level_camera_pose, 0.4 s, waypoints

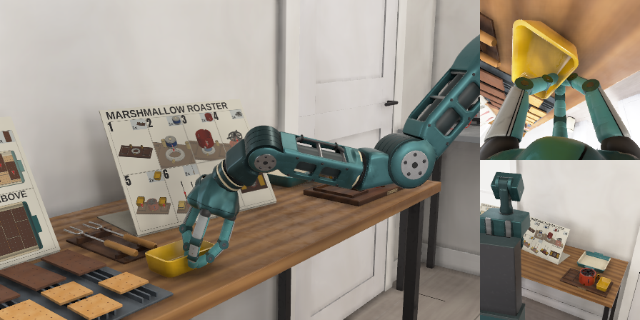R -84 382 981, -32 94 -14, 70 14 -70, 0, tips 0 -12 152, 6 3 152, -6 3 153. Base. Camera 408, 0 20 98, 100 0 0
R479595495468594486570514430000t500500500i500500500m500500500 B500500500

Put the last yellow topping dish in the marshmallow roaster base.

R480588497468594487569514429032t500527482i470483472m533481469
